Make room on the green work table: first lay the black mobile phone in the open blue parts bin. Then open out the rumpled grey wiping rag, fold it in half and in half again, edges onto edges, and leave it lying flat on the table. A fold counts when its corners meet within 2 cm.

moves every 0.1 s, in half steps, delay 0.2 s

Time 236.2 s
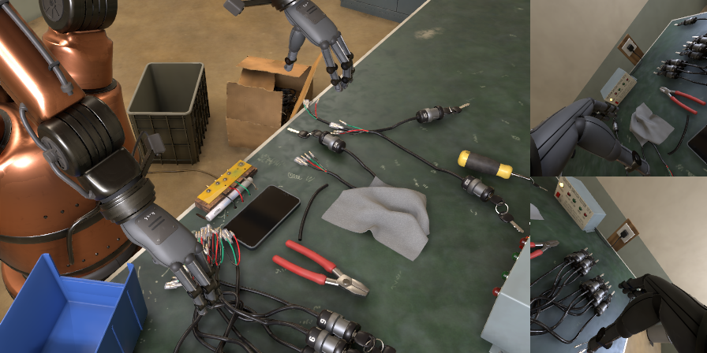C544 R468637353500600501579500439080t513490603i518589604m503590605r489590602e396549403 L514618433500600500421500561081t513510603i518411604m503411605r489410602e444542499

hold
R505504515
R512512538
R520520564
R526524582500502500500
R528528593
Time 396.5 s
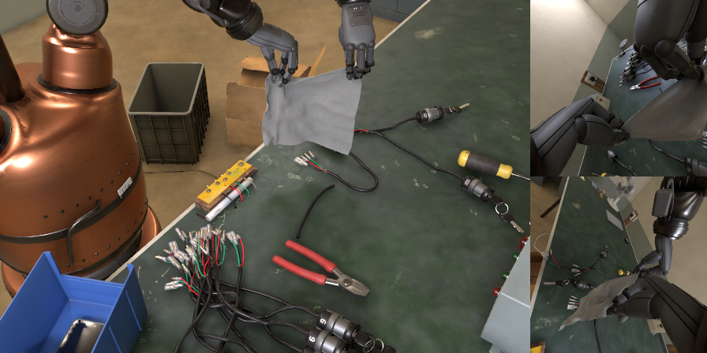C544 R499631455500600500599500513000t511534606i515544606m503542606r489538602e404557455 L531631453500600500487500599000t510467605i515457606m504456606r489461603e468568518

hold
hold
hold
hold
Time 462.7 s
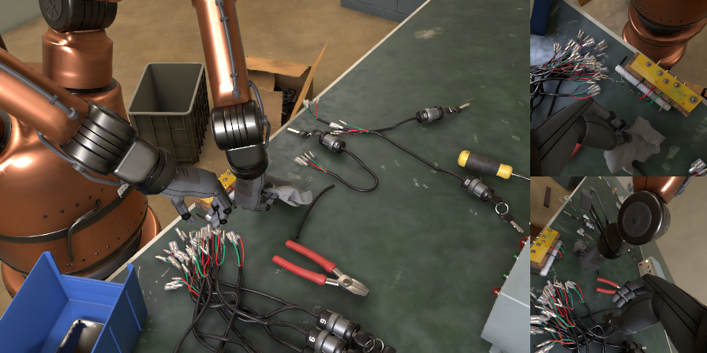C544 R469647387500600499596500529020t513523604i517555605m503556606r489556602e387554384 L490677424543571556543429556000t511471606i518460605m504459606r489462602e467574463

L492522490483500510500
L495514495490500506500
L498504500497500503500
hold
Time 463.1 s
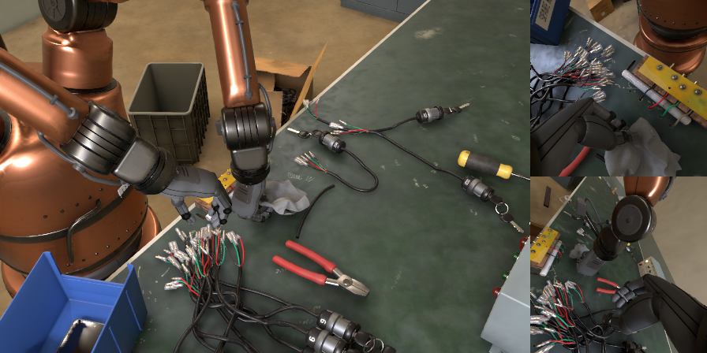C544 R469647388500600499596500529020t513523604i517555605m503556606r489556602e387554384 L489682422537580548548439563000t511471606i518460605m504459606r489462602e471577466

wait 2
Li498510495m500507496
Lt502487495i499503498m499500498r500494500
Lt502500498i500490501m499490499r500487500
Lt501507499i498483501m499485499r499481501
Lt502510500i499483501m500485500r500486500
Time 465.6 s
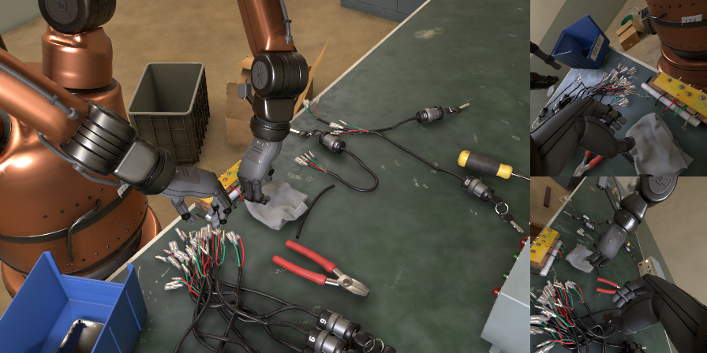C544 R469647387500600499596500529020t513523604i517555605m503556606r489556602e387554384 L492667421514597518560477577023t513478604i518443605m503443605r489443602e478579492

L535502516477498517500
L530502513482500514500
L517500508
L503500503498500501500
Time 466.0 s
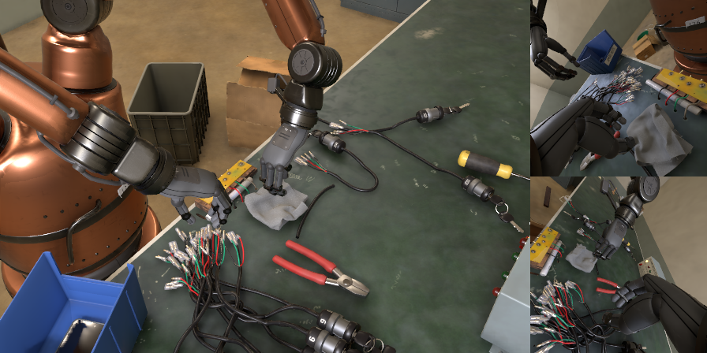C544 R469647388500600499596500529020t513523604i517555605m503556606r489556602e387554384 L500667424501600501561498579023t513478604i518443605m503443605r489443602e482589501

hold
hold
hold
hold
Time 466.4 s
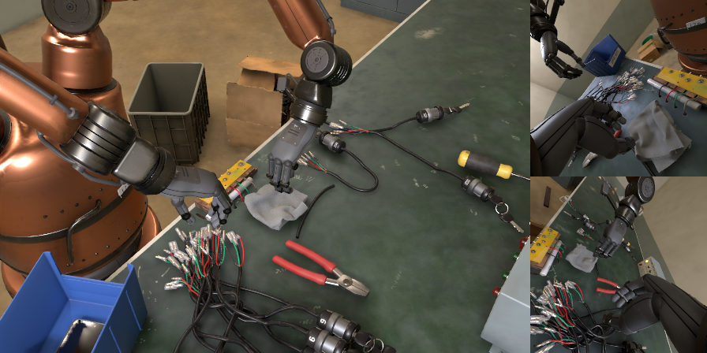C544 R469647388500600499596500529020t513523604i517555605m503556606r489556602e387554384 L501667425499600499561502579023t513478604i518443605m503443605r489443602e482589501

L499500498
hold
hold
L500500502500492500500t500498500i500503500m500503500r500503500
L501500504500482500500t500497500m500501500
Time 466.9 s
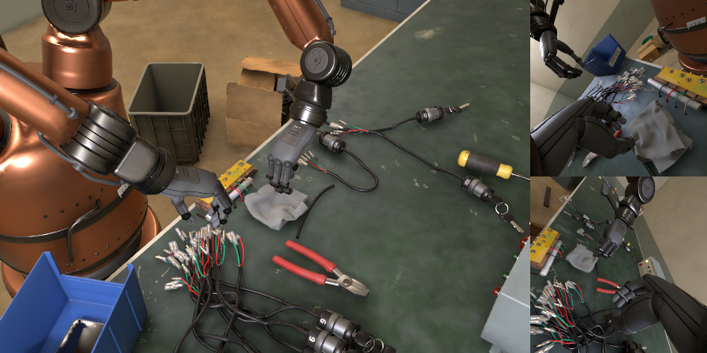C544 R469647387500600499596500529020t513523604i517555605m503556606r489556602e387554384 L501667424499600499561501579023t513478604i518443605m503443605r489443602e482589501

L502500509502474500500t501492498i500505499m500502499
L504500509502470500500t500498500i500502500m500501500
L504500507500468500500t500492498i500505498m500503499
L503500507500466498500t499500500i500501500m500501500
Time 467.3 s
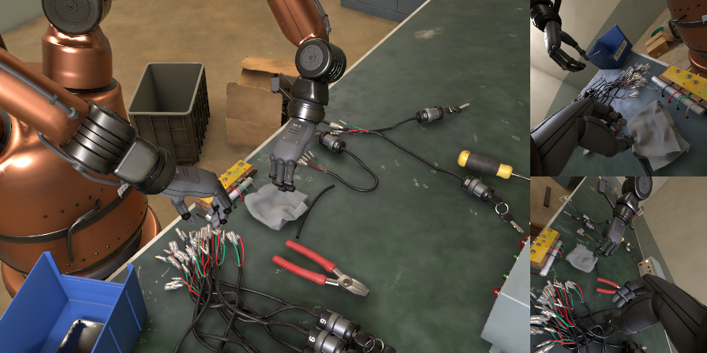C544 R469647388500600499596500529020t513523604i517555605m503556606r489556602e387554384 L501668426499600500546501589014t513473603i518448605m503445605r489446602e481586504

L503500507502466499500t500493498i500504498m500502499
L503500507502466500500t500504501i500497501m500500501
L504500507502466500500
L504500509502466500500m500499501
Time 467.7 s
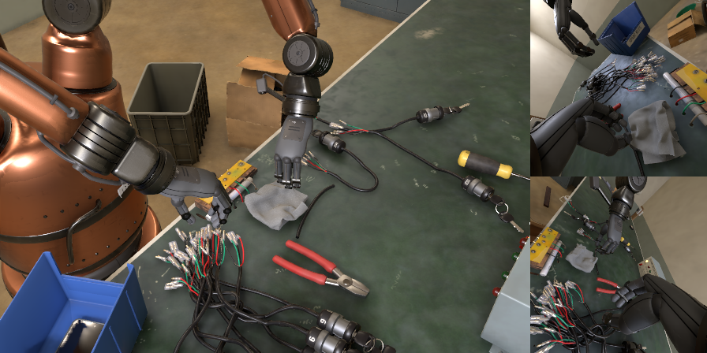C544 R469647387500600499596500529020t513523604i517555605m503556606r489556602e387554384 L502668427499600501522500597008t513470603i518450604m503447605r489446602e478580506

L503500507500466498500t500503501
L503500507500466498500
L503500507502466500500
L503502507502468500500
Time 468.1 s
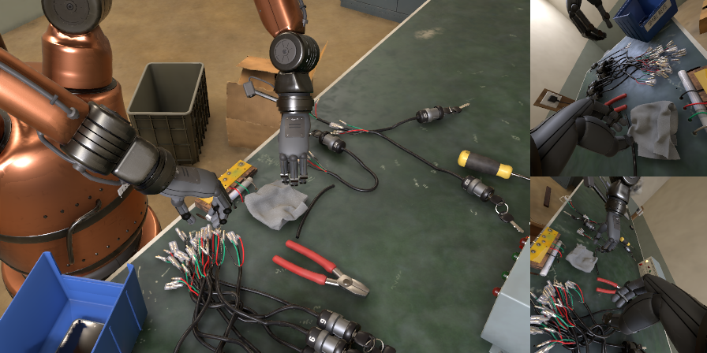C544 R469647388500600499596500529020t513523604i517555605m503556606r489556602e387554384 L503668429499600501497499600016t513475604i518447605m503446606r489446602e476574505

L503502505502468499500
L503502505502466499500
L503502507502466500500
L504502507502466500500
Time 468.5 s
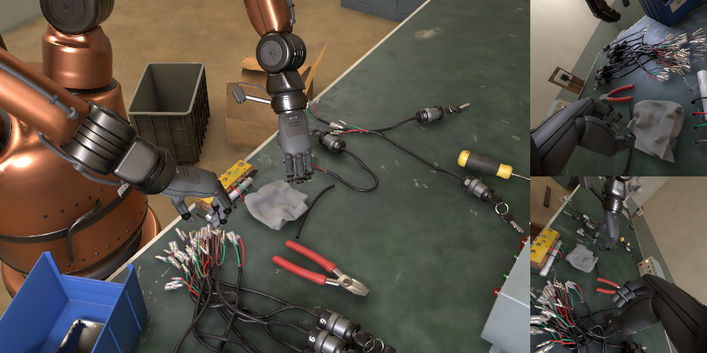C544 R469647388500600499596500529020t513523604i517555605m503556606r489556602e387554384 L504669430499600503472497596016t513475604i518447605m503446606r489446602e472568500

L504504507502466500500
L504502507502466500500
L503504507502466500500
L503504507502466500500
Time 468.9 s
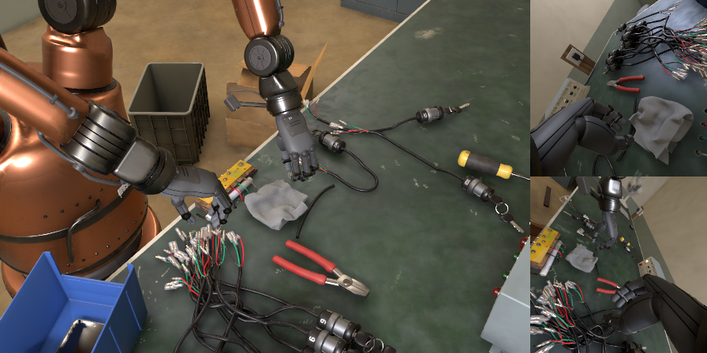C544 R469647387500600499596500529020t513523604i517555605m503556606r489556602e387554384 L505670432497600503449496586016t513475604i518447605m503446606r489446602e468562492

L503506507503466503500
L504506507503466503500
L503506507502468500500
L503504507502468500500
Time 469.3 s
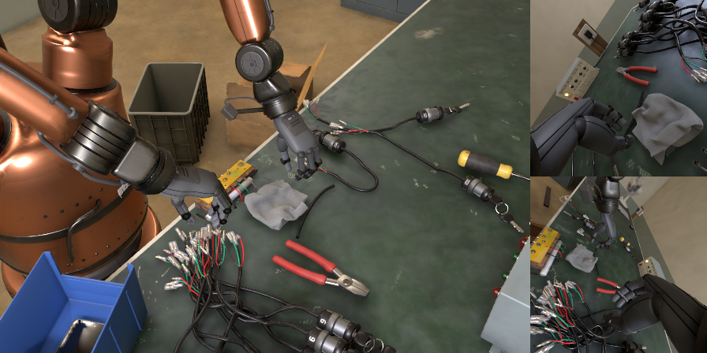C544 R469647388500600499596500529020t513523604i517555605m503556606r489556602e387554384 L505671433495600504429493570016t513475604i518447605m503446606r489446602e464559482

L503504507502468500500
L503506505502470500500
L501504504502476500500
L501502502502482500500
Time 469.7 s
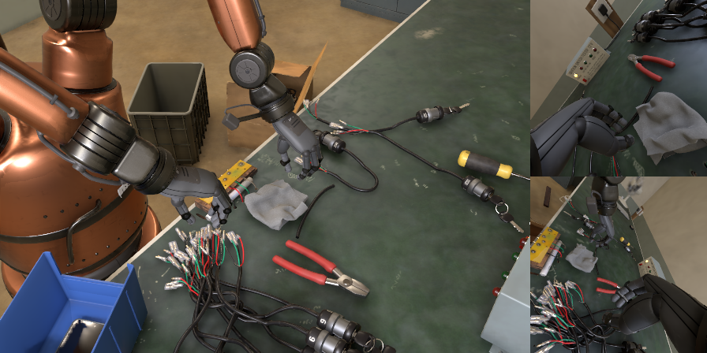C544 R469647387500600499596500529020t513523604i517555605m503556606r489556602e387554384 L506672435493600504414492551016t513475604i518447605m503446606r489446602e460558473

L500502502502490500500
L500500500
hold
hold
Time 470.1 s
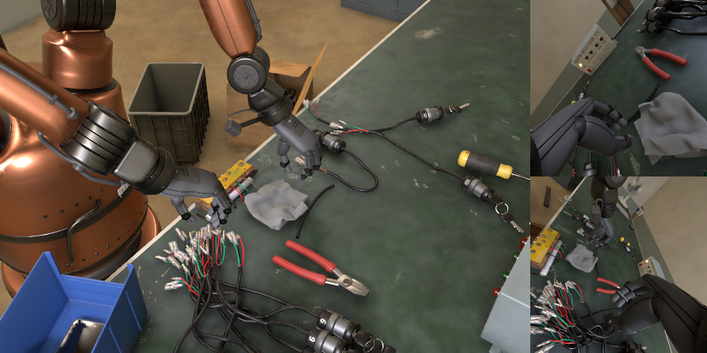C544 R469647387500600499596500529020t513523604i517555605m503556606r489556602e387554384 L506673435492600504410491543016t513475604i518447605m503446606r489446602e458558469

L500508500500504500500
L501526496500508500500
L503538497500510500500
L501542496500510500500
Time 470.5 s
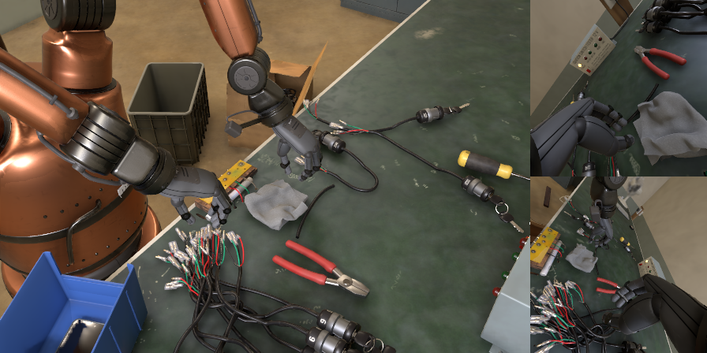C544 R469647387500600499596500529020t513523604i517555605m503556606r489556602e387554384 L506675435492600504411491546016t513475604i518447605m503446606r489446602e460560469

L500540498498506500500
L500538500
L500522500
L500504500
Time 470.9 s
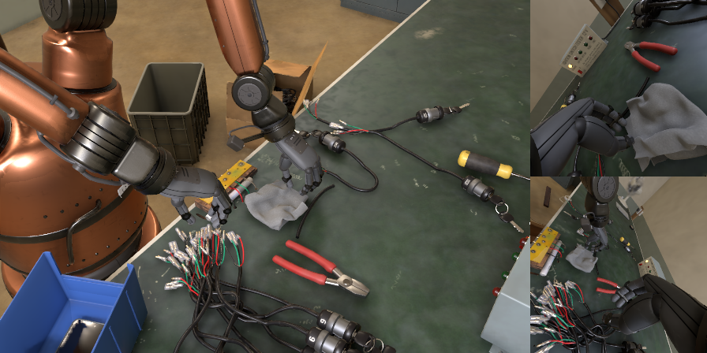C544 R469647388500600499596500529020t513523604i517555605m503556606r489556602e387554384 L507684434493600504414492550016t513475604i518447605m503446606r489446602e467567470

hold
L498502501
L498504500
hold
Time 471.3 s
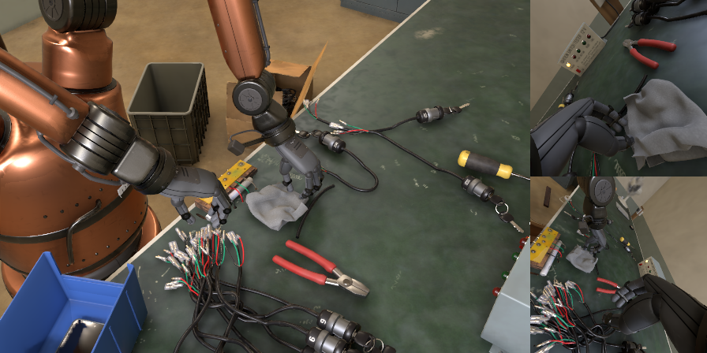C544 R469647388500600499596500529020t513523604i517555605m503556606r489556602e387554384 L507685434493600504414492550016t513475604i518447605m503446606r489446602e467568470

hold
L500502502
Li500499500
L498502501t500512500i500486500m500489500r500490500
L495502503t500514500i500484500
L495502503t500515500i500483500r500490500
L495504505i500487500
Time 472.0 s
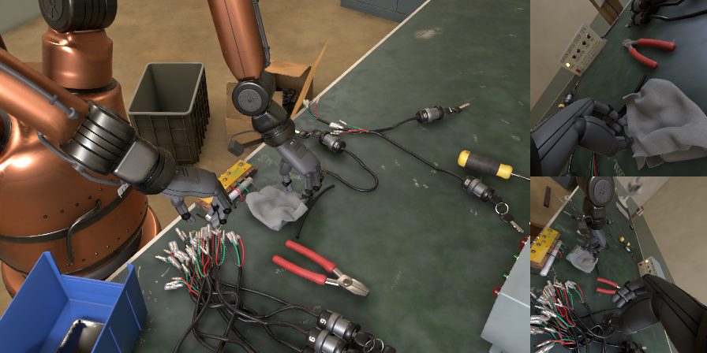C544 R469647388500600499596500529020t513523604i517555605m503556606r489556602e387554384 L506685434493600504414492550025t513479605i518443605m503442606r489442602e467568470

L495504505t500501500
L495502505t500497500
L495504505t500495500m500501500r500504500
L493504504t500491499i500505500m500503499
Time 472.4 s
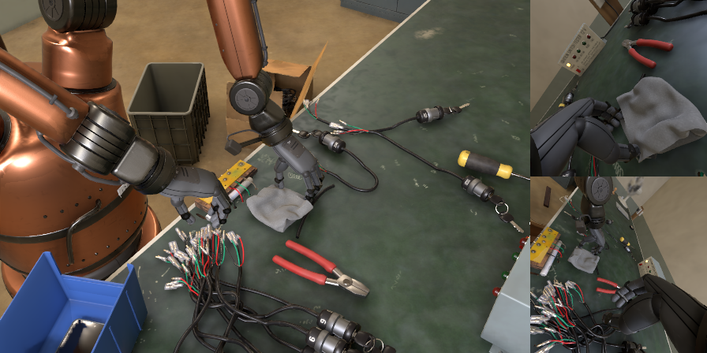C544 R469647388500600499596500529020t513523604i517555605m503556606r489556602e387554384 L505685435493600503414492550044t513490604i517430605m503435606r489435602e467567471

Lt501486498i500510500m500504499
L497502503501500502500t501483497i500513500m500505499r500502500
Lt501489498r500503500
Lt500497500m500504500r500504500
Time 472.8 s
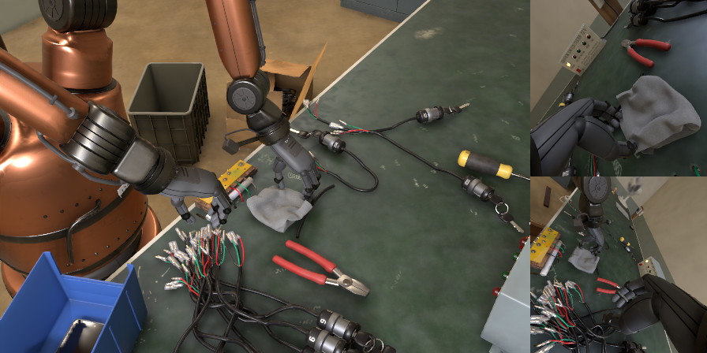C544 R469647388500600499596500529020t513523604i517555605m503556606r489556602e387554384 L504685435493600503414492550030t513479603i517435605m503438605r489439602e467567471

Lt500502501m500503500r500505500
Lt499504501r500505500
Lm500502500r500504500
Lt500503501i500499501
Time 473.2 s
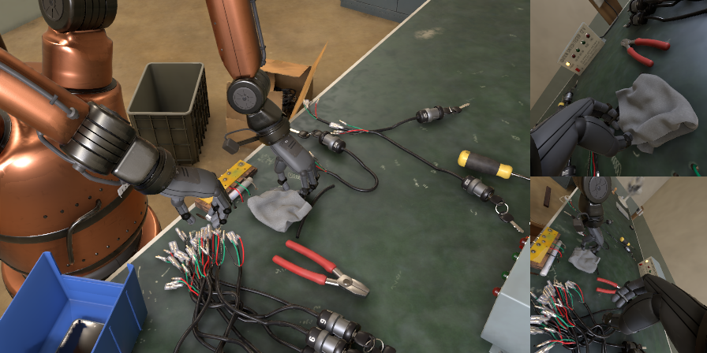C544 R469647388500600499596500529020t513523604i517555605m503556606r489556602e387554384 L504685436492600504414492550018t513473603i517442604m503443605r489443602e467567471

Lt500502501
L500500500t500500501i500500501r500501500
L500488500t500497500i500502500m500502500r500501500
L500474500t500497500i500501500r500502500
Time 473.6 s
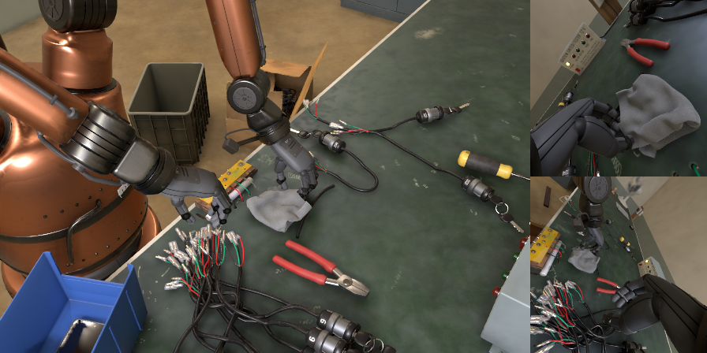C544 R469647388500600499596500529020t513523604i517555605m503556606r489556602e387554384 L504685436492600504414492550021t513476604i517442605m503444605r489446602e467567471

L500462500t500499500
L501458502r500502500
L505456505t500505500m500496500r500494500
L506456508
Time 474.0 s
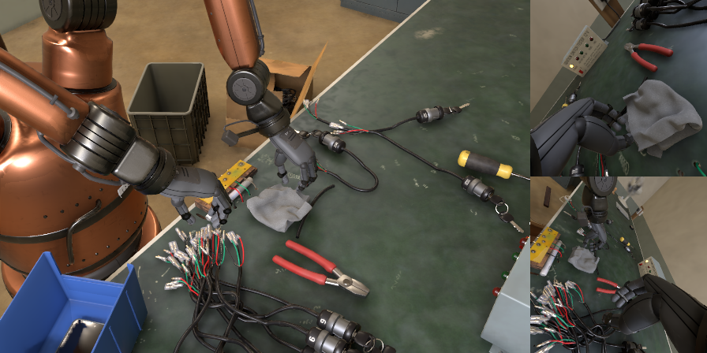C544 R469647388500600499596500529020t513523604i517555605m503556606r489556602e387554384 L504678436492600504414491550017t513474604i517443605m503446605r489448602e463561472

L503472507
L500490502
hold
Rt500499500i500502500m500501499r500501500 L500500500t500502500i500499500r500499500
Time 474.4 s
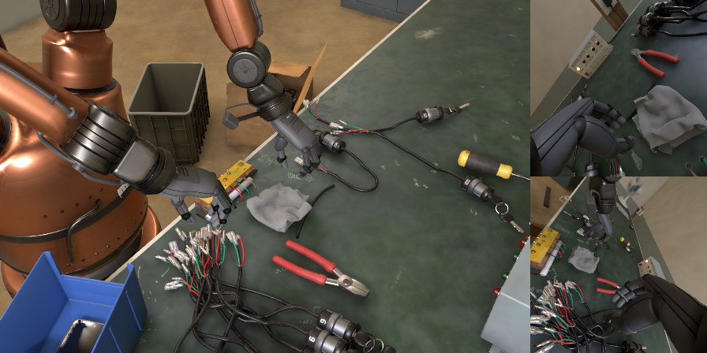C544 R469647388500600499596500529020t513523604i517555605m503556606r489556602e387554384 L505672437492600504414491550024t513478604i517443605m503442605r489442602e460557474

R507502506500504500500t500495500i500505500m500505499r500505500 L506492512496502501500
R519506517500510500500m500505500 L515480526487506503500
R529508525500516500500 L524470538482508506500
R534508530500518498500 L527466543480510508500
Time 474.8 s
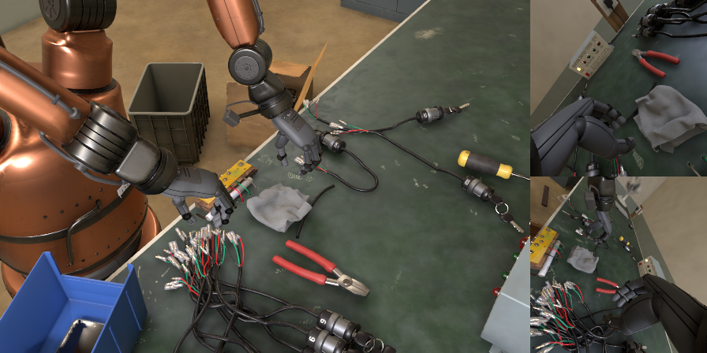C544 R471648389500600500597500526027t513520604i518559605m503559605r489560602e389554386 L506670439491600500415493552026t513480604i517442605m503442605r489441602e462557481

R532510528500520498500 L527464541478510507500
R534512529500520500500 L525462541478510507500
R538512531498520500500 L523460540477510509500
R539512534499522498500 L524460538477508511500
